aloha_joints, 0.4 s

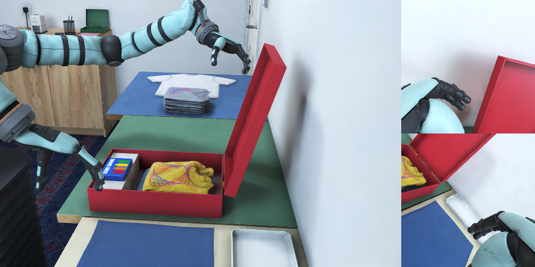R joints 78 89 -53 142 89 -89 101, 446 -215 180, 8 0 -100, 99 9 8, 81, tips 13 -9 104, 18 88 105, 3 89 105. L joints 75 55 -27 71 107 -71 79, 701 199 285, 8 -86 -50, -96 -19 18, 68, tips 13 1 105, 18 -80 105, 3 -79 105. Torso joints 181. Base. Camera 692 -720 512, -6 91 -41, 100 8 2
[1.315, 0.953, -0.475, 1.238, 1.866, -1.234, 1.379, 0.85, 0.013, 0.001, 0.105, 0.018, -0.080, 0.105, 0.003, -0.079, 0.105, 1.360, 1.546, -0.921, 2.486, 1.546, -1.559, 1.756, 1.00, 0.013, -0.009, 0.104, 0.018, 0.088, 0.105, 0.003, 0.089, 0.105, 0.181, 0.000, 0.000, 0.000]

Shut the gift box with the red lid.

[1.398, 0.810, -0.416, 0.948, 1.879, -1.128, 1.249, 0.85, 0.013, 0.001, 0.105, 0.018, -0.080, 0.105, 0.003, -0.079, 0.105, 1.360, 1.547, -0.920, 2.486, 1.546, -1.558, 1.755, 1.00, 0.013, -0.009, 0.104, 0.018, 0.089, 0.105, 0.003, 0.088, 0.105, 0.181, 0.000, 0.000, 0.000]
